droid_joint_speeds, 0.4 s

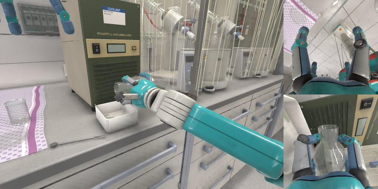R joints 9 24 -20 111 -35 -35 111, 564 -267 112, 100 0 0, 0 -81 58, 82, tips 0 -37 122, 25 0 123, 0 59 123, -67 0 120. L joints 107 26 -71 82 -73 96 -10, 419 -12 273, 0 0 -100, 0 -100 0, 126, tips 0 73 123, 73 0 123, 0 -73 123, -73 0 123. Torso joints 511. Camera 155 -51 246, 79 -51 -33, -54 -84 0

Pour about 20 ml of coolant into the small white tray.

[0.00, 0.00, 0.00, 0.00, 0.00, 0.00, 0.00, 0.46, 0.000, 0.000, 0.000, 0.000, 0.000, 0.000, 0.000, 0.000, 0.000, 0.000, 0.000, 0.000, 0.00, 0.00, 0.00, 0.00, 0.00, 0.00, 0.00, 0.00, 0.000, 0.000, 0.000, 0.000, 0.000, 0.000, 0.000, 0.000, 0.000, 0.000, 0.000, 0.000, 0.000]
